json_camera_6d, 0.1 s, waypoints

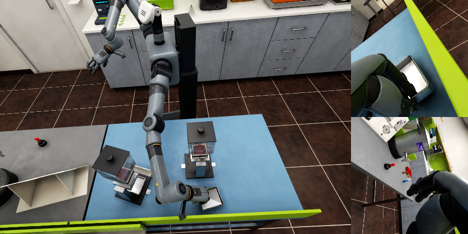R -516 -327 1182, -52 41 74, -51 54 -66, 86, tips 16 -4 124, 28 98 125, 6 98 124, -17 98 121. L 121 412 860, 7 62 78, -98 21 -7, 0, tips 17 -38 123, 24 -52 125, 6 -52 123, -13 -51 121. Base. Camera 1707, -7 -62 -78
{"right": {"position": [-0.516, -0.327, 1.182], "rotation": [0.678, 0.732, 0.073, -0.515, 0.543, -0.663], "gripper": 0.086, "thumb": [0.016, -0.004, 0.124], "index": [0.028, 0.098, 0.125], "middle": [0.006, 0.098, 0.124], "ring": [-0.017, 0.098, 0.121]}, "left": {"position": [0.121, 0.412, 0.860], "rotation": [0.209, 0.756, -0.621, -0.975, 0.208, -0.074], "gripper": 0.000, "thumb": [0.017, -0.038, 0.123], "index": [0.024, -0.052, 0.125], "middle": [0.006, -0.052, 0.123], "ring": [-0.013, -0.051, 0.121]}, "base": [0.000, 0.000, 0.000]}

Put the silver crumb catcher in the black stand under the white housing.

{"right": {"position": [-0.516, -0.327, 1.182], "rotation": [0.678, 0.732, 0.074, -0.513, 0.542, -0.665], "gripper": 0.086, "thumb": [0.016, -0.004, 0.124], "index": [0.028, 0.098, 0.125], "middle": [0.006, 0.098, 0.124], "ring": [-0.017, 0.098, 0.121]}, "left": {"position": [0.120, 0.400, 0.847], "rotation": [0.210, 0.762, -0.613, -0.975, 0.205, -0.079], "gripper": 0.001, "thumb": [0.021, -0.063, 0.111], "index": [0.023, -0.035, 0.118], "middle": [0.006, -0.048, 0.121], "ring": [-0.013, -0.048, 0.119]}, "base": [0.000, 0.000, 0.001]}
